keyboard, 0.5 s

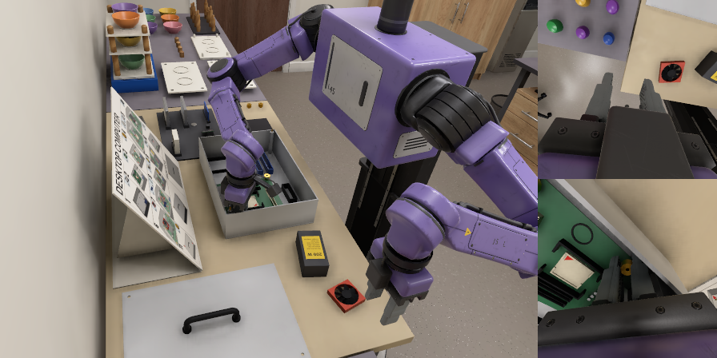R -18 713 726, 0 100 0, -28 0 -96, 16. L 238 570 391, 0 100 0, -33 0 94, 40. Base. Camera 740, 5 62 78, 100 -8 0

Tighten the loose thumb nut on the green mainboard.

R> w1 q2 z15
